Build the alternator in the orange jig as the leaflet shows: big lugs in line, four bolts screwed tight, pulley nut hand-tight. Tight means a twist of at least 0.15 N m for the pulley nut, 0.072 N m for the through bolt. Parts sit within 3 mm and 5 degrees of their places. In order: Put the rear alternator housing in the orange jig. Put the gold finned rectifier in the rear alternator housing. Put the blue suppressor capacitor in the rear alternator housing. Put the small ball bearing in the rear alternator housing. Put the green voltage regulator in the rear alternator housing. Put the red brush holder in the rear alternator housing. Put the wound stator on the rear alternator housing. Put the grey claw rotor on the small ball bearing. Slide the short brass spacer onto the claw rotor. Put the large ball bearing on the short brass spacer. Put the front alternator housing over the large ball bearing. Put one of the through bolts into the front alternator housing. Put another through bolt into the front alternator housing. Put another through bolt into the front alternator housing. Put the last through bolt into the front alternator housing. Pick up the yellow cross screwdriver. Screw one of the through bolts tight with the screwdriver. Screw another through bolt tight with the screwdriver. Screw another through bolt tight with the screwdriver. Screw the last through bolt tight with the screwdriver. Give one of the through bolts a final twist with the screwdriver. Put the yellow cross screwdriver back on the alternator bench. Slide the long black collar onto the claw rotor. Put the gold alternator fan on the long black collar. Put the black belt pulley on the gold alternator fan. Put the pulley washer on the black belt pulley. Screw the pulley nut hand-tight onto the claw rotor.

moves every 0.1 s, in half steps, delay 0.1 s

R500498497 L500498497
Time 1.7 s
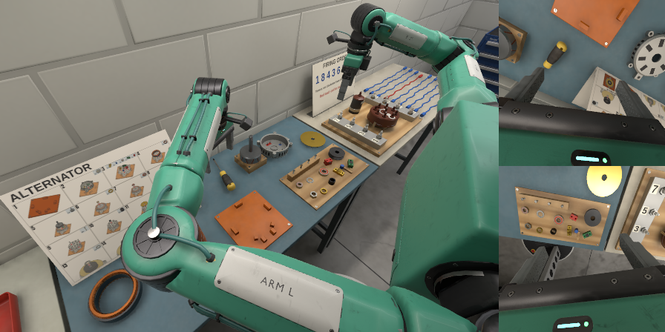C545 R583597441500600500550500587110e671572450 L477623380501600500451500413110e471580287

R500496497 L500496497
Re494502502 Le501504504
Re494508502 Le501510504
Re493512501 Le502516506
Re491512502 Le502516506
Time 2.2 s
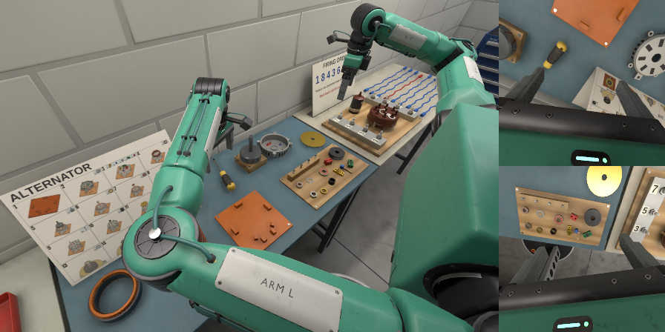C545 R583597441500600500550500587110e671573451 L476623380501600500451500413110e472581288

Re491514502 Le502518506
R502498496e493512501 Le502516506
Re493510501 Le502516506
Re493508501 L502500496e502512506
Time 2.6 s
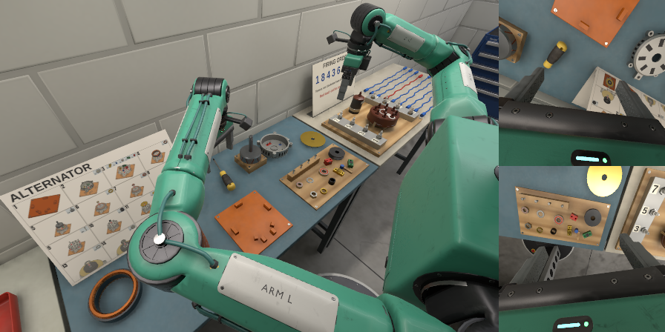C545 R583597441500600500550500587110e669577451 L476623380501600500451500413110e472585288

R500500497 Le502508506
hold
hold
hold
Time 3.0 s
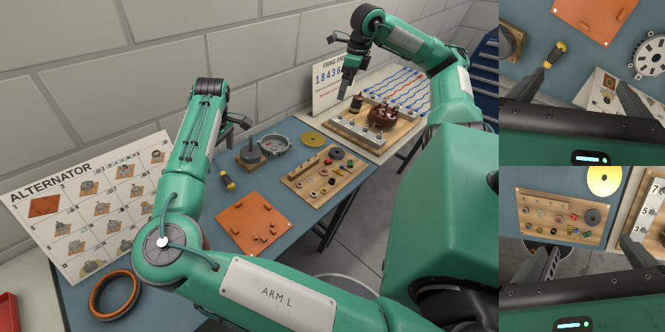C545 R583597441500600499550500587110e669578451 L476623380501600500451500413110e472586288

L500498497
hold
B500502496
B501506485
R502496496 B503513470
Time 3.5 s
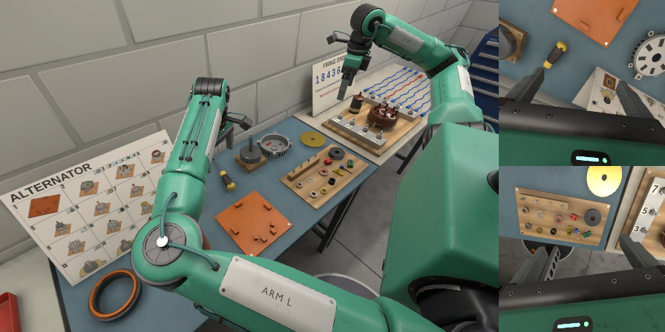C545 R584598441500600499551500586110e671578449 L477623381501600500450500414110e471586290

B504520454
B505525443
B507528434
B508530430
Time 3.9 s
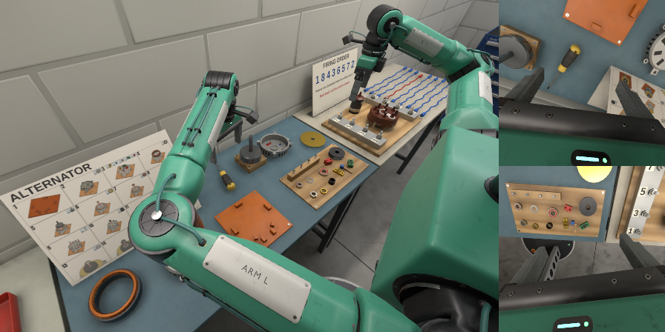C545 R596597438500600499561500579110e683578436 L483623391501600500440500420110e466586300

B507530429
B506527435
B505524443
B504519454
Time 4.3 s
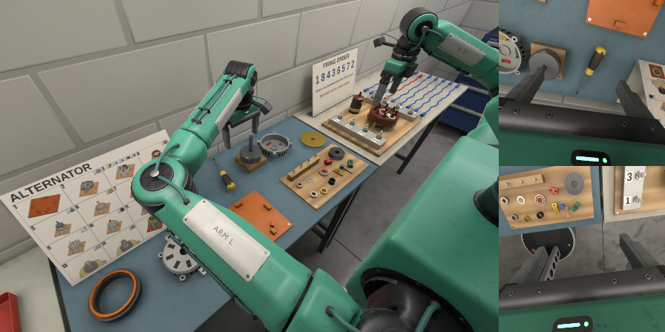C545 R616597429500600499576500565110e700578410 L495623406501600500425500434110e461586321

B503513468
B502506485
hold
hold
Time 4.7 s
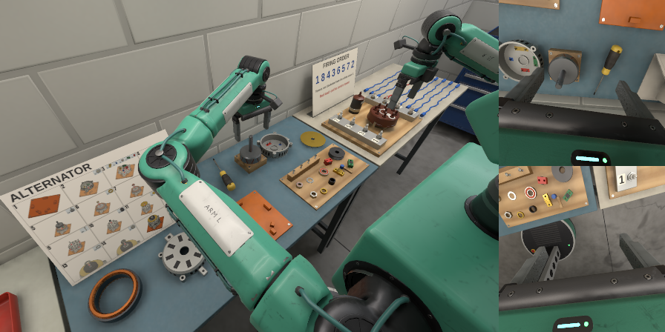C545 R625597423500600499582500558110e707578396 L502623412501600500419500442110e460586332

hold
hold
hold
hold
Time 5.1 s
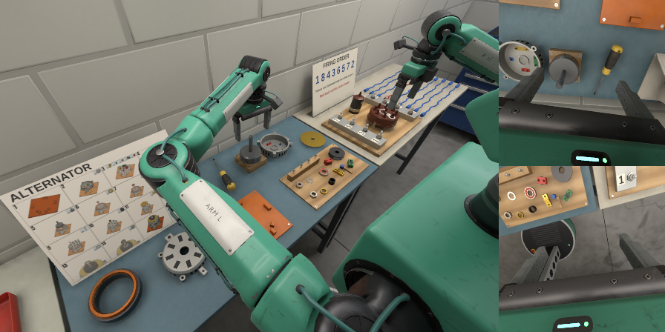C545 R625597424500600499582500558110e707578396 L502623412500600500419500442110e460586331

hold
hold
E501500
E514497
E538493
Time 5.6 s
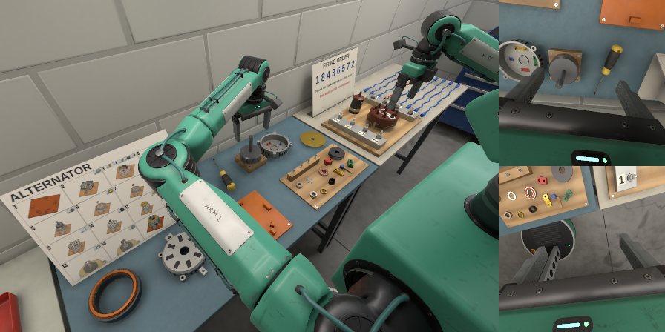C545 R625597424500600499582500558110e707578396 L502623412501600500419500442110e460586331

E563488
E572486
E558488
hold
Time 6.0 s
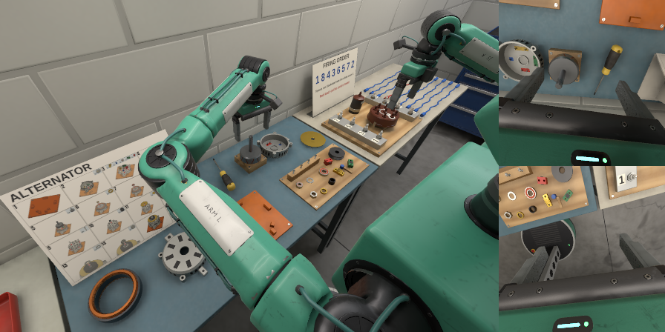C545 R625597424500600499582500558110e707578396 L502623412501600500419500442110e460586331

hold
hold
hold
hold
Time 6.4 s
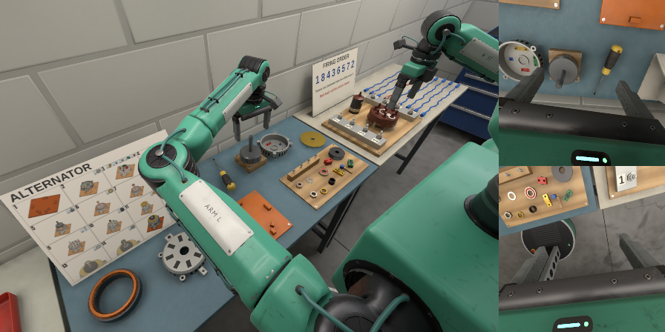C545 R625597424500600499582500558110e707578396 L502623412501600500419500442110e460586331

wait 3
L494502500504498502500
L487506504508498506500
L480510508513496507500
L473514515518494510500
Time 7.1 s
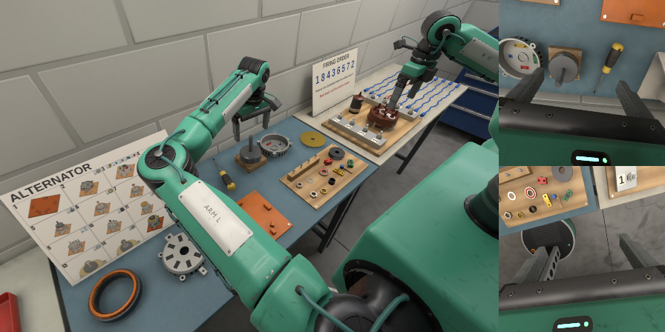C545 R625597424500600499582500558110e707578396 L501624413499600503419501441110e459586331

L468518519524494513500
L463518522529494516500
L457516525535494516500
L457514527541496516500
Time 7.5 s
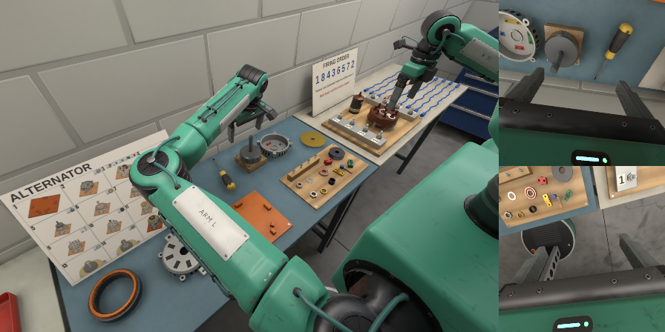C545 R625597424500600499582500558110e707578396 L494628418489598519422503438110e456588327

L458508526545500518500
L464502526548506518500e468514461
L474496522551510518500e467510457
Re496500504 L486492514552516517500e467516451
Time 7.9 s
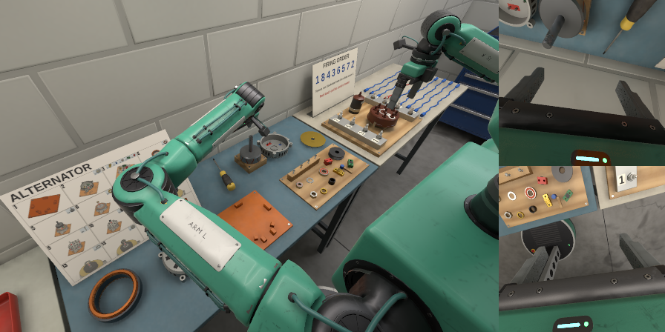C545 R625597424500600499582500558110e707578396 L486630424477585548421513440110e449591319

Re497498503 L501478510553524515500e467520448
Re500496500 L511446514556530515500e471516450
Re499498501 L522414517562538518500e474514453
L535396508562544521500e474508450
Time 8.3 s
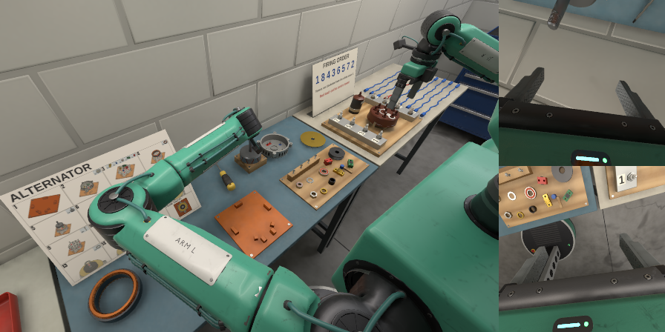C545 R625597424500600499582500558110e707578396 L485625428479556580411523461110e442594308

L551394490560550525500e476512449
L563402467556554529500e478514449
L573414446550556532500e478514446
L579434429543556536500e483510450
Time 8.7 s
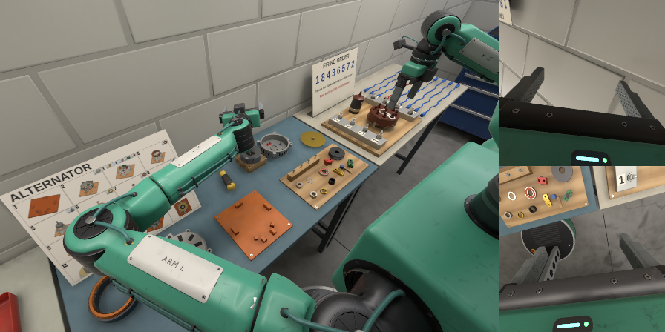C545 R625597424500600499582500558110e707578396 L495603426506514599401513504110e437596297

L584454417539554540500e484510452
L585474404534554545500e485510450
L578498397527552546500e486512447
L570516394523550547500
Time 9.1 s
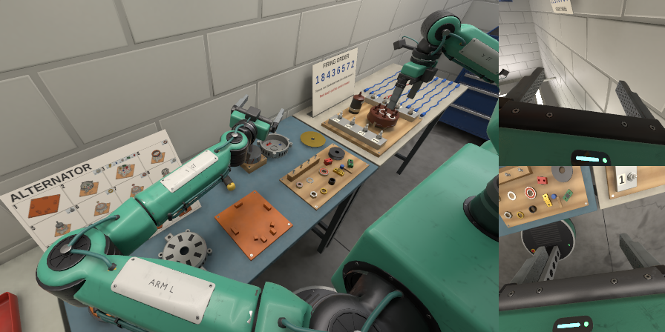C545 R625597424500600499582500558110e707579396 L513593410544494590412478542110e433597286

L559534397519546548500
L546544403515540550500e491508456
L532552412510534548500e492510457
L519558421506528547500e495508463
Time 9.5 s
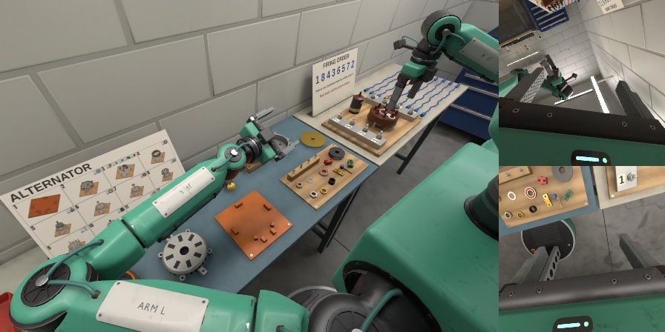C545 R625597423500600499582500558110e707579396 L526600388572504570444444561110e431598276

L510556429505524543500e496506467
L503554439502520540500e496506470
L497550448501516535500e498506474
L494542456501514530500e500502483
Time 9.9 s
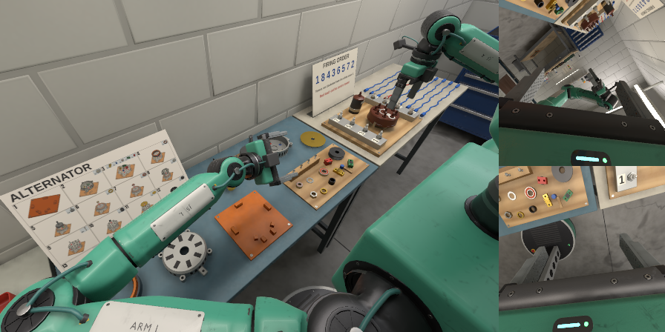C545 R625597423500600499582500558110e707578396 L529613373578527557477429566110e430599268

L492534466500510523500e499502484
L493522476500506517500e500498492
L496514484500504511500e499502493
L497506491500502506500
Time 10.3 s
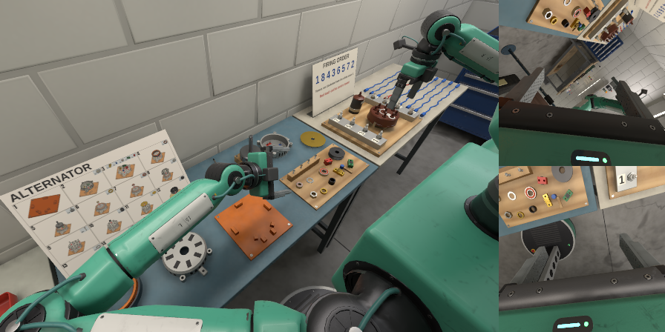C545 R625597423500600499582500558110e706579397 L527620366576541551495426567110e430599264

hold
hold
hold
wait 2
L502496496
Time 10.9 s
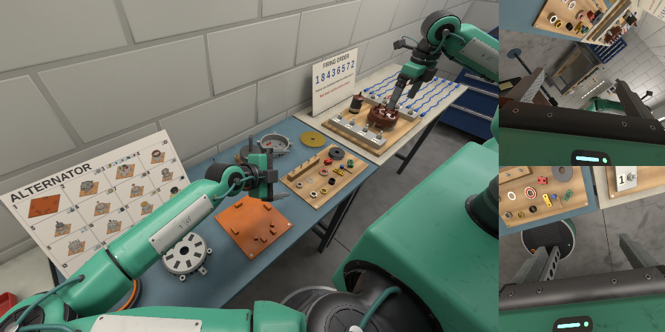C545 R625597423500600499582500558110e707578396 L527621365575543550498426567110e430599264

hold
hold
hold
R472514505500502500494 L485504484494508520500
R439532511500504500500 L467508468485516542500
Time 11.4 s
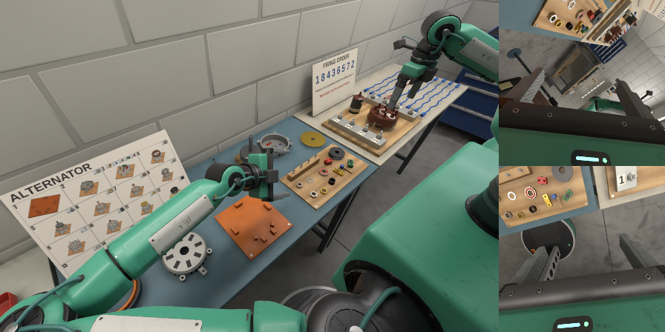C545 R625597423500600499582500558110e707578396 L527621365575543550497426567110e430599264

R415546518500506500500 L443510455478522558500
R403552521500508500500 L428512442475524566500
R396556522501508501500 L422508439474526572500
R396556522501508501490e414464555 L426504440473528573500
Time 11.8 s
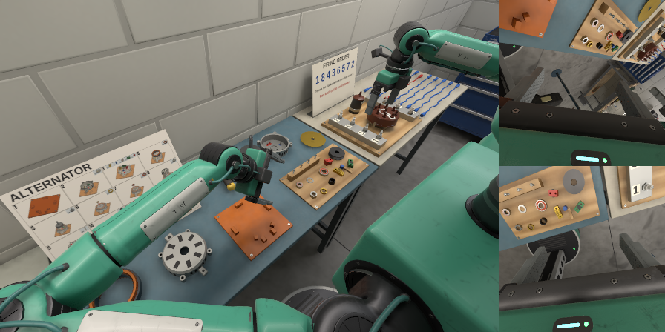C545 R606608428501600499585500553104e692564406 L514624354554579528539447575110e430584265

R398556523500508503500e408478555 L437500452472528572500e514422555
R396558525500508503490 L444496459473526570500
R396556525501508501500 L439494462481522555500
R398556523501508501491 L427500456487516535500
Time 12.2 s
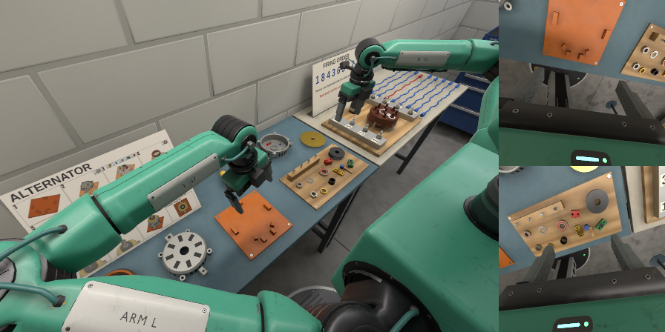C545 R586619433501600499587500549085e678560415 L502624346516599507568484572110e432572273

R395554520501508501500 L409516449494508517500
R393554522501508501491e386498534 L399532444497504506490
R393556522501508501500e385506530 L395542443
R396556525501510501490e383516526 L396544444500500500495
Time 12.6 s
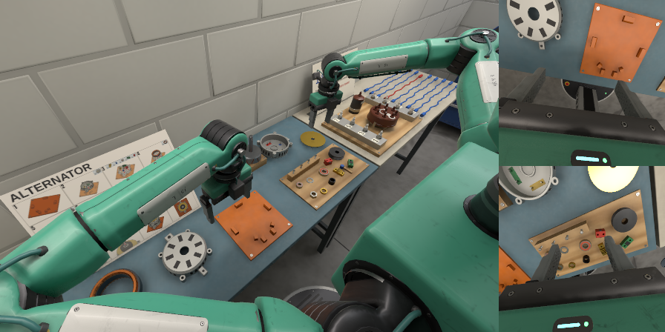C545 R564631439501600499590499544067e654558423 L484627336500600500575500567100e431574260

R399558525501508501500e386524520 L399544447
R399558525500508503491e384532515 L399544447500502500495
R398558526500506503500e384540509 L398544446
R398558526501506501492e385546502 L398544446500502503494
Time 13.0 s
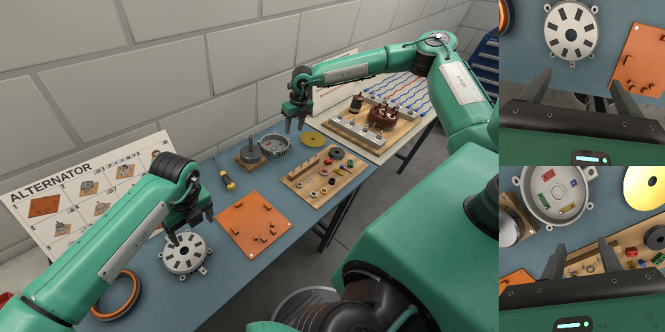C545 R539646445501600499593500537048e624564428 L459639323501600500575499566090e433585231

R402560525501506501500e386550496 L399542447500502503500
R410558522501508501478e397554491 L399542447500502500493
R435550518501508501500 L399544447
R460538511501508501500 L402544447500500503494
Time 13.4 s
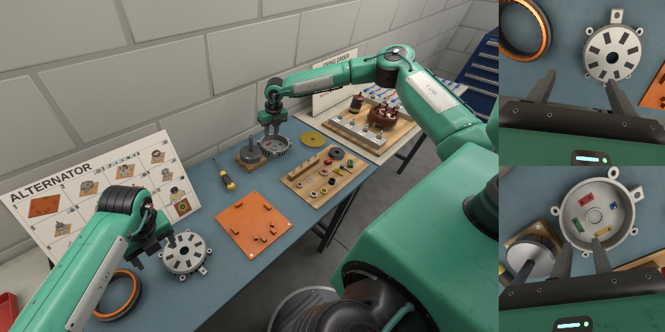C545 R521657449501600499594500533019e607572427 L439647313501600500576499565077e437588220

R483518505 L406544449500500503500
L410544453499502501485
R501498501 L431540463
L457532478501502501500
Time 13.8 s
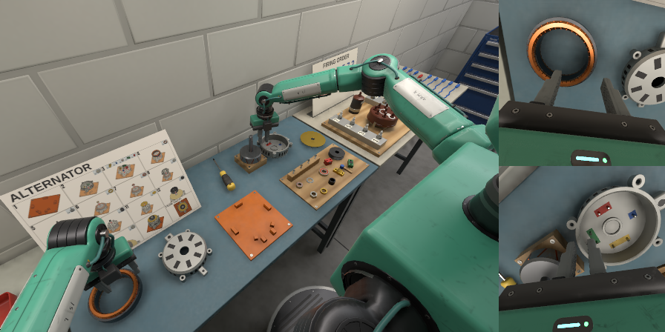C545 R515662451500600500595500530018e601577426 L418658302501600500576500565056e441591213

L482518490
L497504497
L503496500
hold
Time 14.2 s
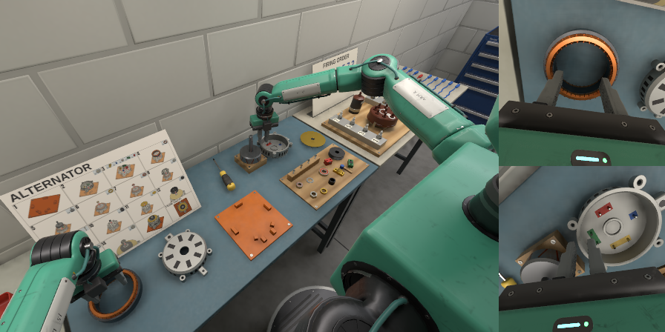C545 R515662451500600500595500530018e601577426 L411662299500600500577500564056e441592212

hold
hold
R504496499 L504496502
L506496503
hold
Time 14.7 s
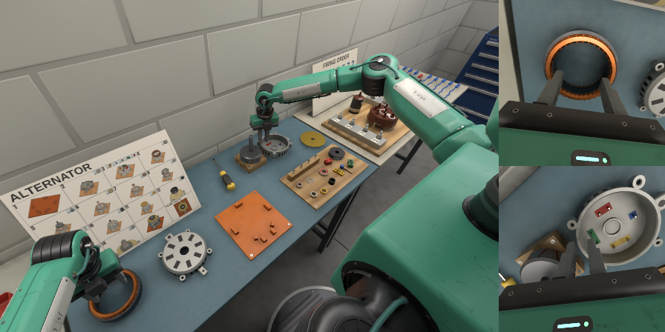C545 R515662451500600500595500530018e601577426 L412662299500600500577500564056e441592212

R504498499
L503498500
hold
R500508500
R494532497
R492546497
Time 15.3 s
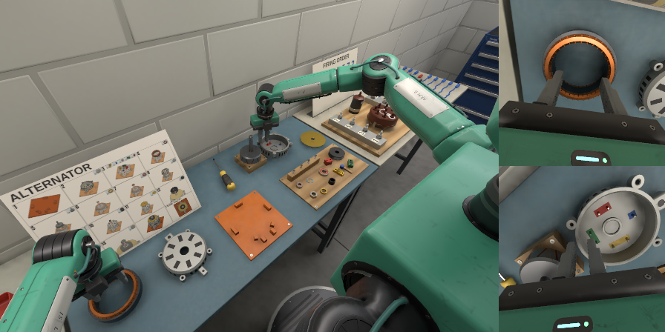C545 R515662451500600500595500530018e601577426 L412662300500600500577500564056e441592212

R496542498
R501526499
hold
R504500499
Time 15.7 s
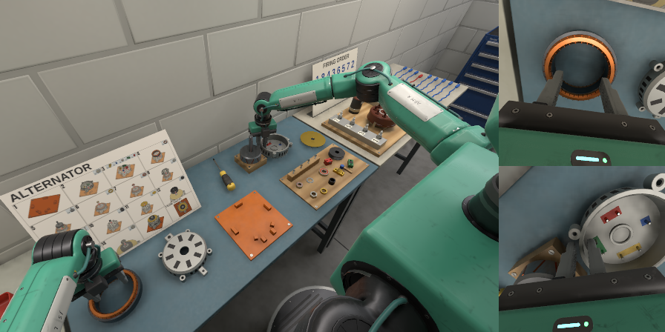C545 R513671451500600500595500530018e598582426 L412662300500600500577500564056e441592212

hold
R503498500503500500482
hold
R501498499500500500500
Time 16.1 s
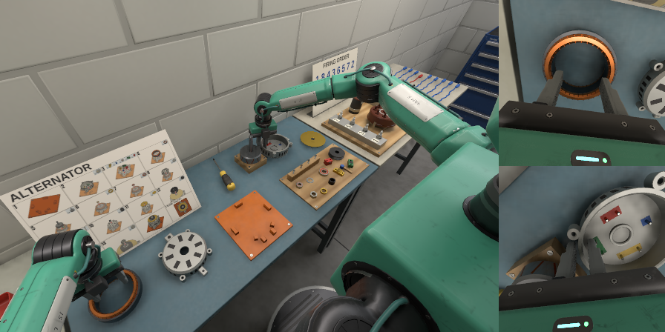C545 R514671451500600500595500530017e598582426 L412662300500600500577500564056e441592212

hold
hold
hold
R506462494500514500500
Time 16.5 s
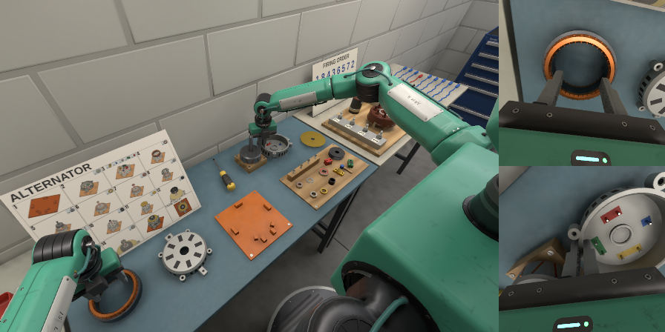C545 R514671451500600501595500530006e598582426 L412662300500600500577500564056e441592212

R510428485500530500500
R523410458500546500500e526428498
R538416424500554497500
R550438402500554497500
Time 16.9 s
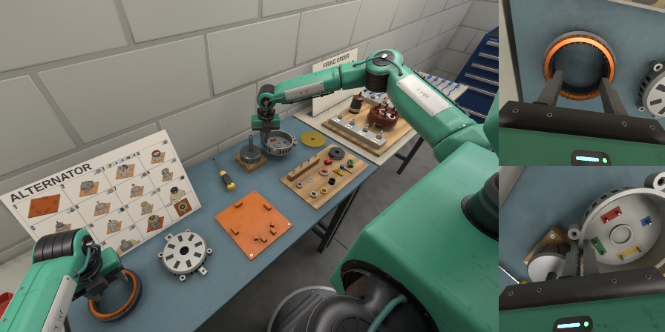C545 R518656442499600500600501499006e605569426 L412662300500600500577500564056e441592212

R552466392500546497500
R549486386500546497500e523450489
R538492381500550497500e502454484
R517494379499552496500e474458478
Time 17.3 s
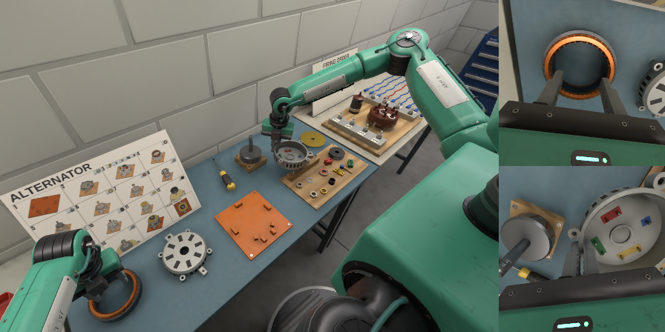C545 R527653418499600501593501463006e612557424 L412662300500600500577500564056e441592212

R491494378497552497500e444462471
R463496383497552497500
R440496394500552497500
R421498406500546497500
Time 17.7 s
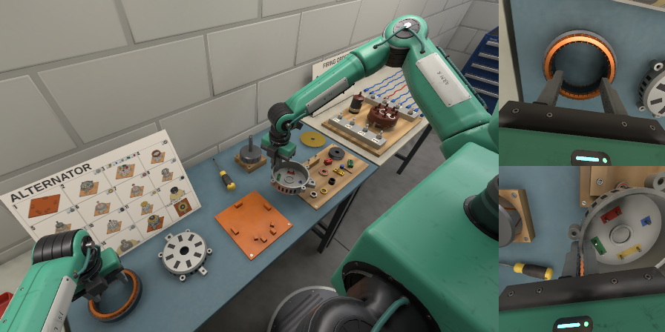C545 R519652394500600501571501430006e597550416 L412662299500600500577500564056e441592212

R413502415499540499500e391504447
R413516420499544499500e392514443
R424526429499546499500e402524444
R449534449499542499500e429528460
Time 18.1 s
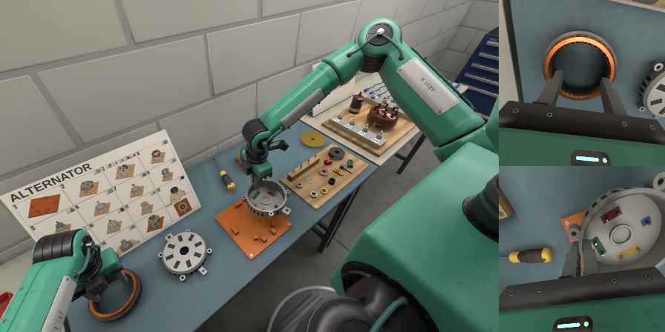C545 R503655379501600501548500412006e580550407 L412662300500600500577500564056e441592212

R475534474497534500500e457524478
R495520491497520500500
hold
hold
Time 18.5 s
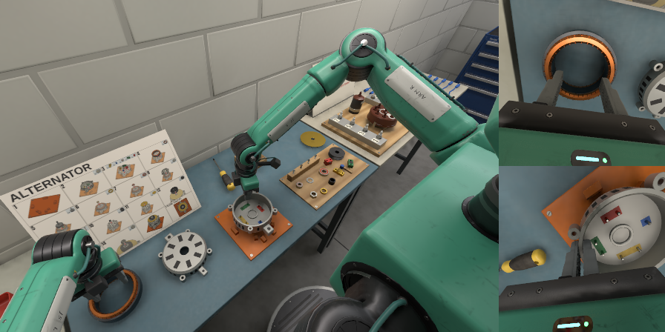C545 R497662374501600501529500404006e570554401 L412662300500600500577500564056e441592212

hold
R497504503496498501500
R496512507494496503500
R500516506
